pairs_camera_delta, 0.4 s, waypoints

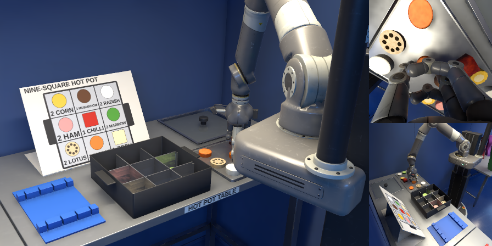R 191 87 1592, -2 92 39, 20 -38 90, 46, tips 0 -50 187, 30 -26 119, 0 19 191, -30 -25 119. Base. Camera 725, 3 -92 -38

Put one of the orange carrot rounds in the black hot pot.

position x=+0 y=-9 z=-4 grip=-16 thumb thumb_x=+0 thumb_y=+3 thumb_z=+0 index index_x=+0 index_y=+0 index_z=+0 middle middle_x=+0 middle_y=+2 middle_z=+0 ring ring_x=+0 ring_y=+0 ring_z=+0
